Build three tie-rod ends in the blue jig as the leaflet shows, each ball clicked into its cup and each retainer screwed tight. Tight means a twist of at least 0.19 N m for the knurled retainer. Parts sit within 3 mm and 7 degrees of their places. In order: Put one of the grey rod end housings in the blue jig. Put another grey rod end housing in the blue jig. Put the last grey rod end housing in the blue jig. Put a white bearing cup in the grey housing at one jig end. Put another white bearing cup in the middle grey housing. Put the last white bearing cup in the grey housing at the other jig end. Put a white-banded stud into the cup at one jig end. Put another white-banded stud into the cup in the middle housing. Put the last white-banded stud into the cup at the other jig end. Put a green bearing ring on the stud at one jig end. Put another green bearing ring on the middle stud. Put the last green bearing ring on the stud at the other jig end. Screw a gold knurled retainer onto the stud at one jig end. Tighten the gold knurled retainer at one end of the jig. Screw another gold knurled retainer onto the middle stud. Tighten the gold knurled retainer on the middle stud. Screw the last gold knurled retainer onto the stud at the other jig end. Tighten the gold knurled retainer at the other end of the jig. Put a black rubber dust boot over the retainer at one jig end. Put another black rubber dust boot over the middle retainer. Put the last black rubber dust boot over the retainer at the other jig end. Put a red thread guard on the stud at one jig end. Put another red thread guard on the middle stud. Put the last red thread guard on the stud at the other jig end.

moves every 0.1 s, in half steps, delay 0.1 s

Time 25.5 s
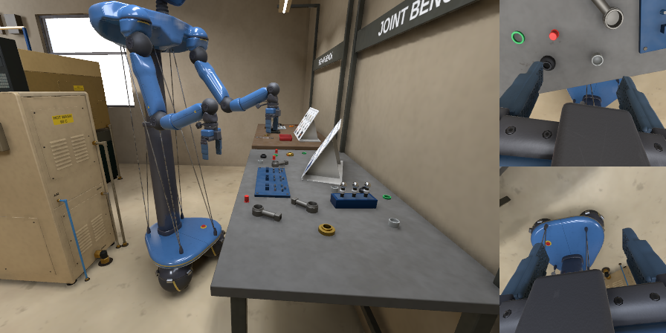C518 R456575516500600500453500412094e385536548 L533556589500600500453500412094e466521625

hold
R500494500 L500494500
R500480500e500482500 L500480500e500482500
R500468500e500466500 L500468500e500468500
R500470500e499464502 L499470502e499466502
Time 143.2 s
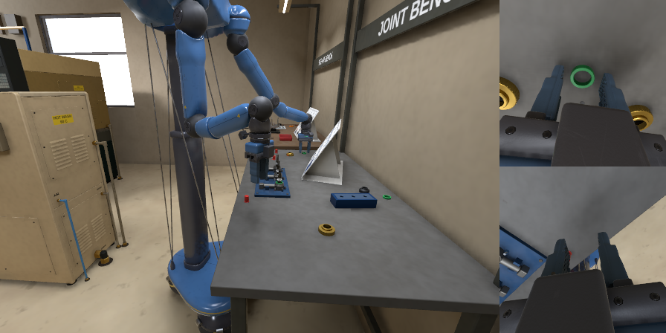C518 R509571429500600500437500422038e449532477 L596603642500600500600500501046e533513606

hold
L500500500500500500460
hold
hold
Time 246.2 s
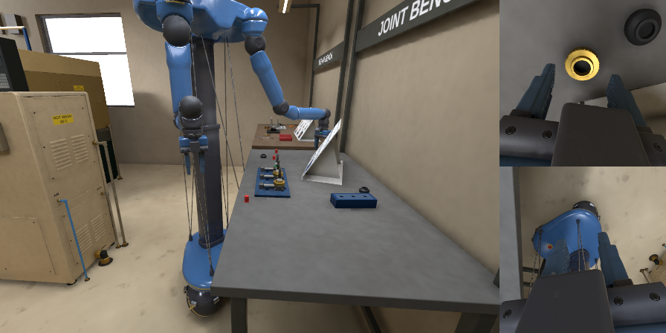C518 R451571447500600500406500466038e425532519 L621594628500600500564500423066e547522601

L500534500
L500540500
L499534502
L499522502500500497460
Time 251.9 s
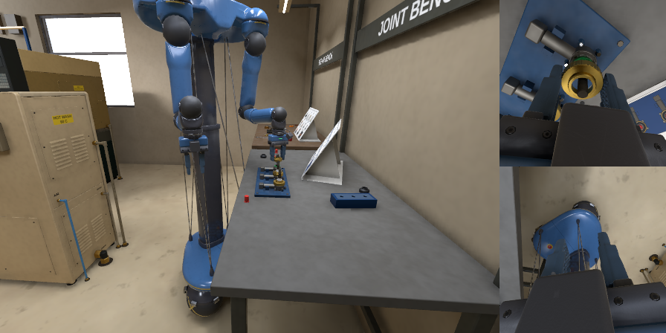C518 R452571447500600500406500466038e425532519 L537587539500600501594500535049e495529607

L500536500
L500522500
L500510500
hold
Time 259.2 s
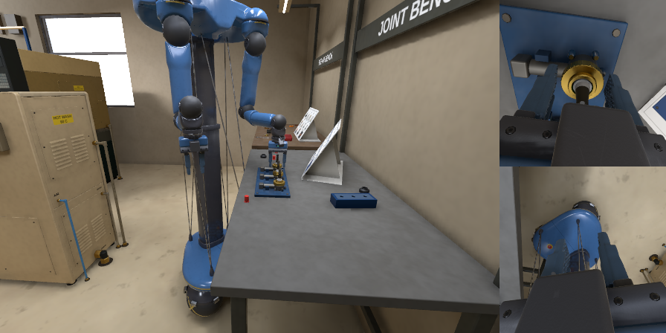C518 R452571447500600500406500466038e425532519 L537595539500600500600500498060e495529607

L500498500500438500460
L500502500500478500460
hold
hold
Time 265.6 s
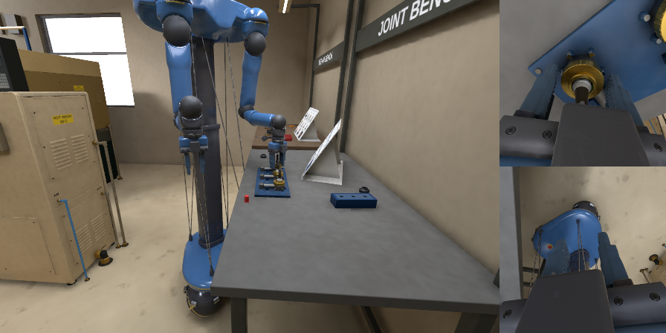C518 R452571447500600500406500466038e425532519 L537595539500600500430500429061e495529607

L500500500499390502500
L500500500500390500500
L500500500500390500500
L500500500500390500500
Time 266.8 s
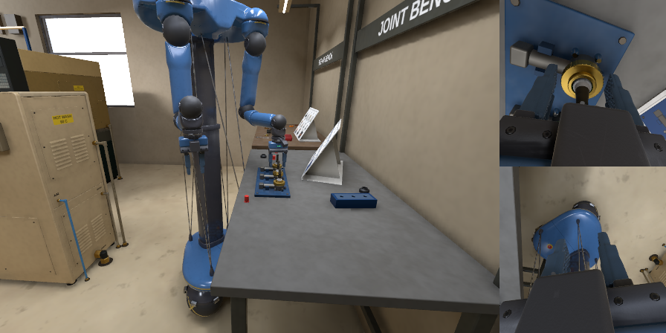C518 R452571447500600500406500466038e425532519 L537595539500600500598500517061e496529607

L500500500498478499460
hold
hold
L499500502502500501460
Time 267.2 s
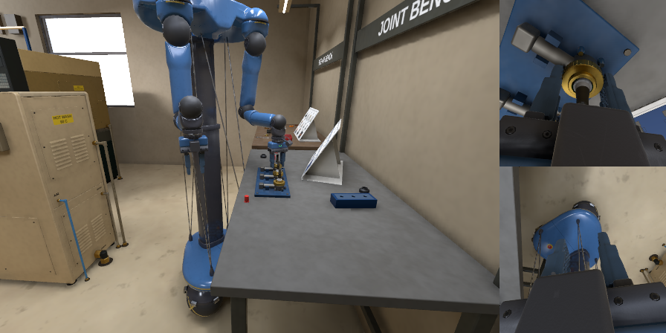C518 R452571447500600500406500466038e425532519 L537595539501600500594500535048e495529607

L499500502502500501490
L500500500500500500490
L500500500500500500490
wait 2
L500500500500548500500
L500500500500594500500
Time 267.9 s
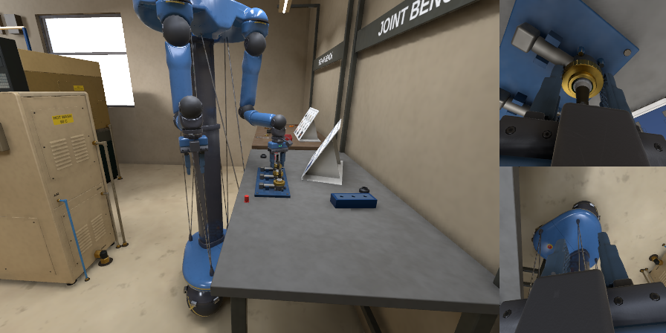C518 R452571447500600500406500466038e425532519 L537595539500600500593500536048e496529607

L500502500500608500500
L500502500500610500500
L500502500500610500500
L500500500500610500500
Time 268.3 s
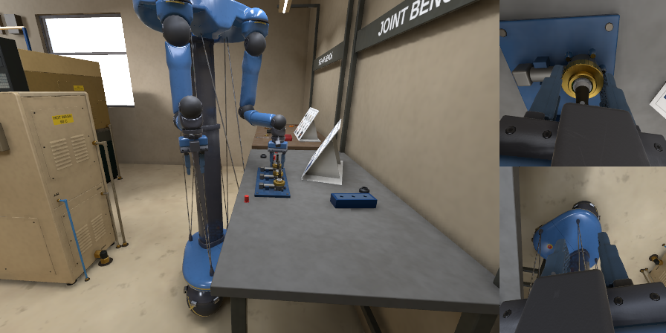C518 R452571447500600500406500466038e425532519 L537595539500600500592500460048e496529607

L500502500500610500500
L500502500500610500500
L500500500500610500500
L500502500500610500500
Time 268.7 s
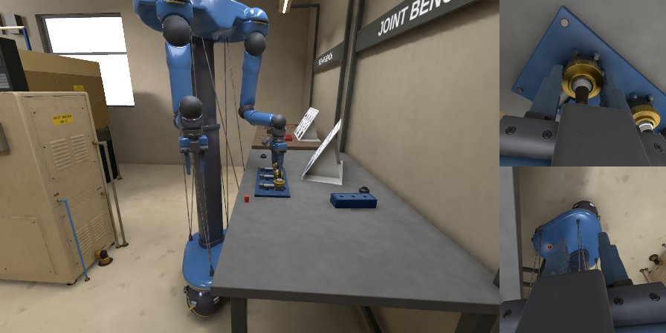C518 R452571447500600500406500466038e425532519 L537595539500600500531500405048e495529607

L500502500500610500500
L500500500500610500500
L500500500500610500500
L500502500500610500500
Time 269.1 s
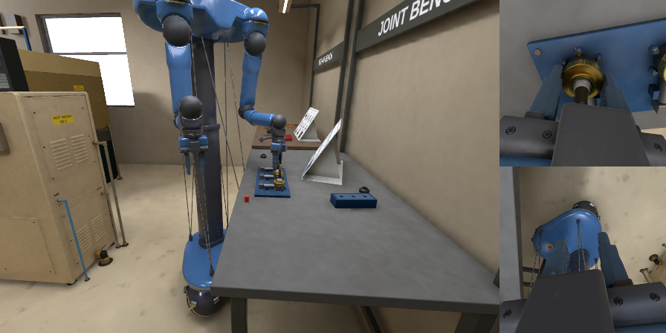C518 R452571447500600500406500466038e425532519 L537595539500600500450500414048e495529607

L500500500500610500500
L500500500500610500500
L500502500500610500500
L500500500500610500500
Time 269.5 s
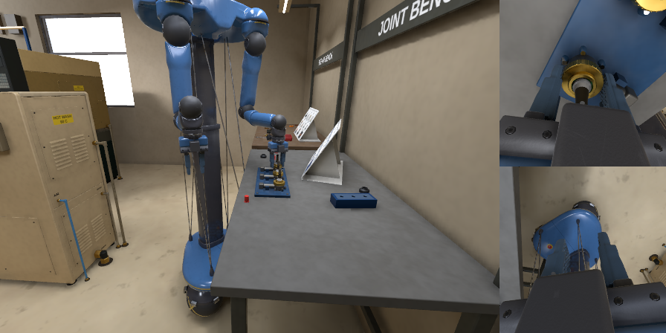C518 R452571447500600500406500466038e425532519 L537595539500600500402500480048e495529607

L500500500500610500500
L500502500500612500500
L500500500500612500500
L500500500500610500500
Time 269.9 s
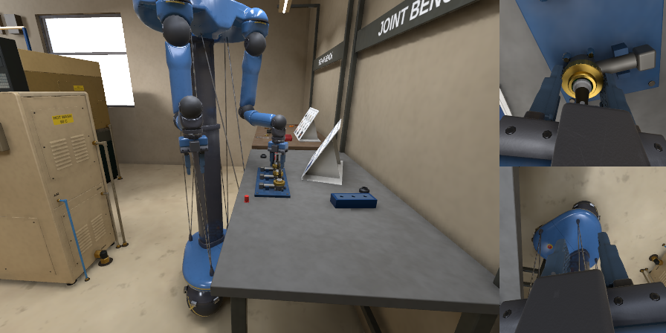C518 R452571447500600500406500466038e425532519 L537595539500600500420500561048e495529607

L500500500500610500500
L500500500500610500500
L500500500500610500500
L500500500500610500500
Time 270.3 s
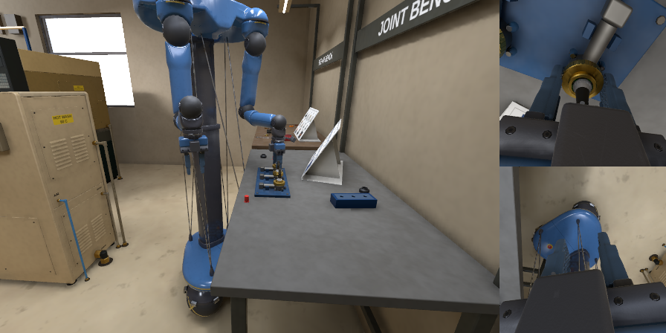C518 R452571447500600500406500466038e425532519 L537595539500600500492500600048e496529607

L500502500500610500500
L500500500500602500500
L500500500500564500500
hold
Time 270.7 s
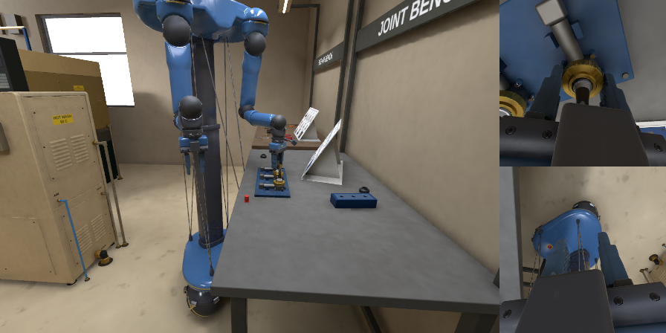C518 R452571447500600500406500466038e425532519 L537595539500600500567500574048e496529607

hold
hold
L500500500500500500514
L500500500500500500513
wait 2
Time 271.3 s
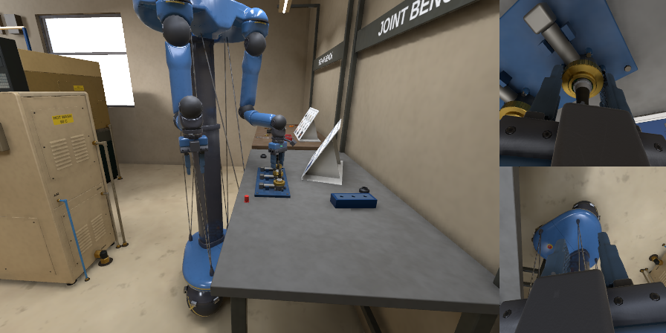C518 R452571447500600500406500466038e425532519 L537595539500600500574500567048e496529607

hold
hold
L499500502500474500500
L499500502500428500500
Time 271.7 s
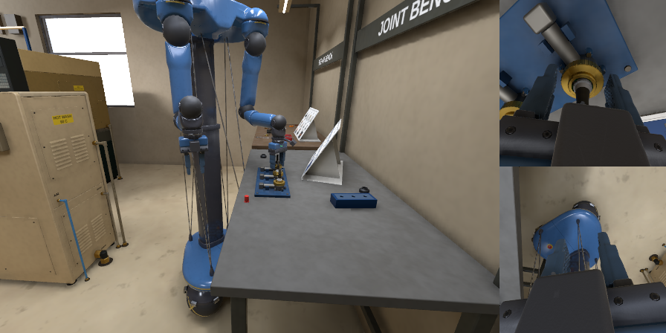C518 R452571447500600500406500466038e425532519 L537595539500600500574500567061e496529607

L500500500500396500500
L500500500500386500500
L500500500500386500500
L500500500500386500500
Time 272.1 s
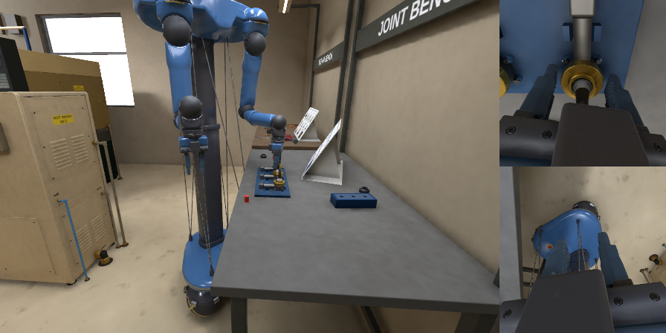C518 R452571447500600500406500466038e425532519 L537596539500600500514500599061e496529607

L500500500500386500500
L500500500500386500500
L500498500500386500500
L500498500500386500500
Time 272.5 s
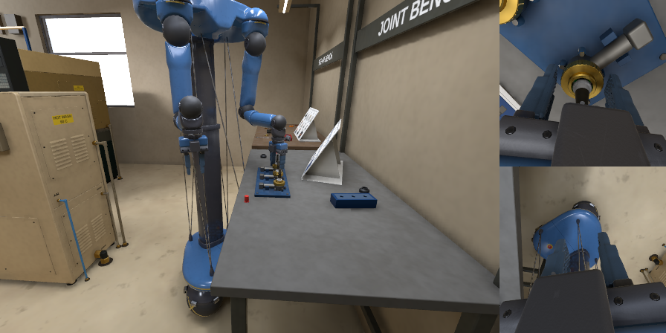C518 R452571447500600500406500466038e425532519 L537596539500600500433500575061e495529607

L500500500500386500500
L500500500500386500500
L500500500500386500500
L500500500500386500500
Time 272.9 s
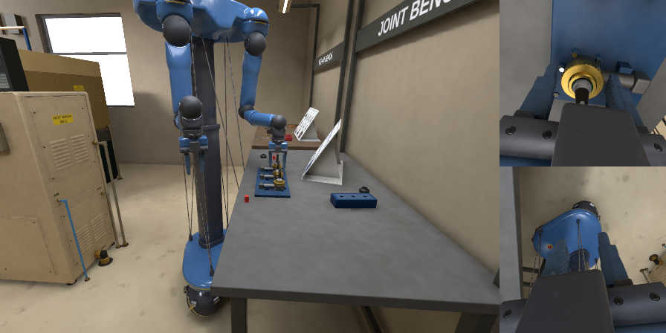C518 R452571447500600500406500466038e425532519 L537596539500600500400500497061e495529607

L500500500500386500500
L500500500500386500500
L500498500499386502500
L500498500499386502500
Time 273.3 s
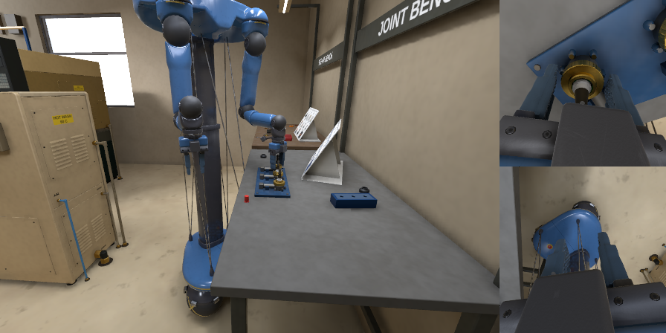C518 R452571447500600500406500466038e425532519 L537596539500600500439500421061e496529607

L499500502500386500500
L499500502500386500500
L500500500500386500500
L500498500500386500500
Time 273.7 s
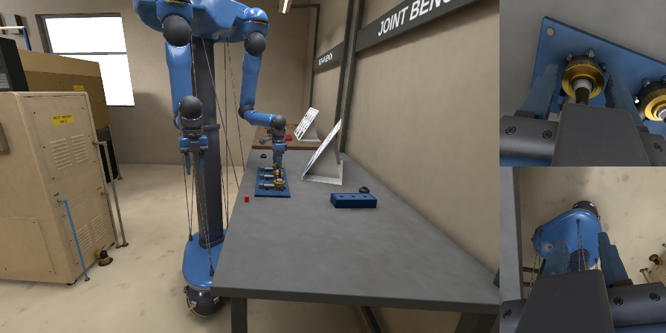C518 R452571447500600500406500466038e425532519 L537596539500600500521500402061e495529607

L498498499500412500460
L500500500500458500460
L500500500500490500460
L500500500500500500460
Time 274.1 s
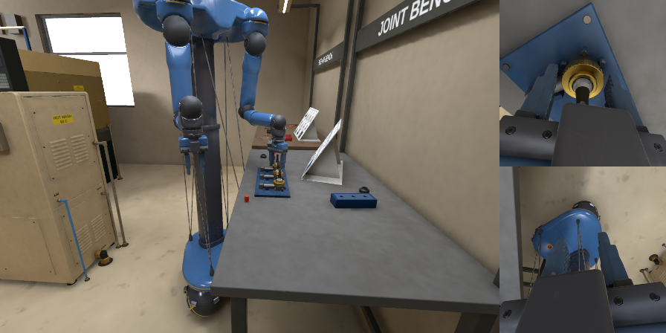C518 R452571447500600500406500466038e425532519 L537595539500600500574500433053e495529607

L500500500500502500490
L500500500500500500490
L500500500500500500490
hold
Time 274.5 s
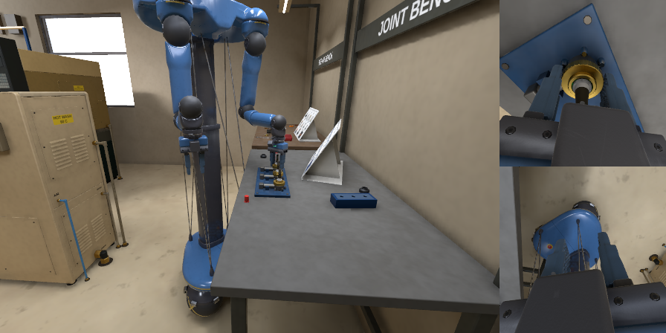C518 R452571447500600500406500466038e425532519 L537595539500600500574500433049e495529607

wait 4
L500500500500548500500
L500500500500598500500
L500500500500612500500
L500500500500614500500
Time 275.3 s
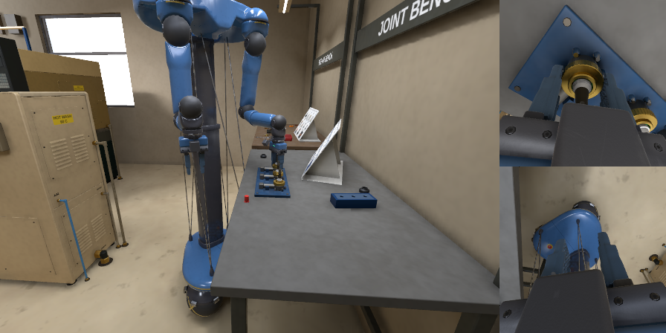C518 R452571447500600500406500466038e425532519 L537596539500600500535500406049e495529607

L500500500500614500500
L500500500500614500500
L500500500500614500500
L499500502500614500500
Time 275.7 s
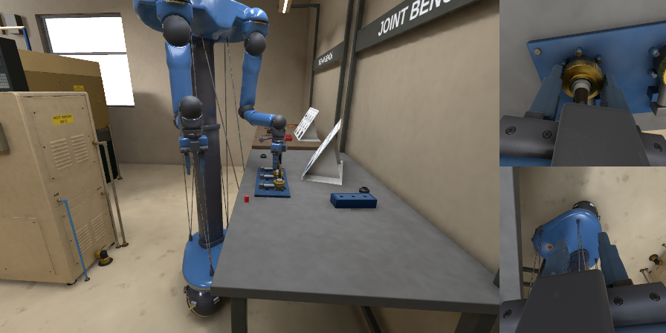C518 R452571447500600500406500466038e425532519 L537596539500600500452500412049e495529607

L499500502500616500490
L499500502500616500490
L499500502500616500490
L498500503501616498490
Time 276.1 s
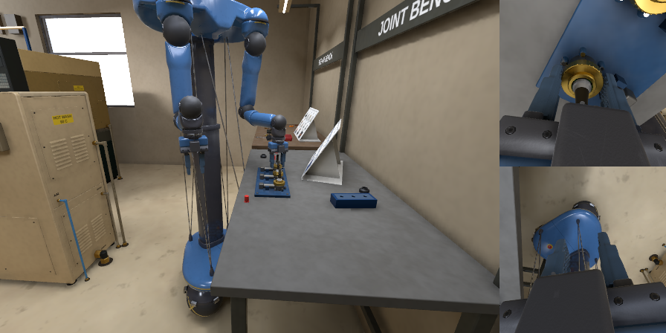C518 R452571447500600500406500466038e425532519 L537595539500600500402500480049e495529607

L499500502500616500490
L499500502502618501490
L497500500500616500490
L497500500500608500460
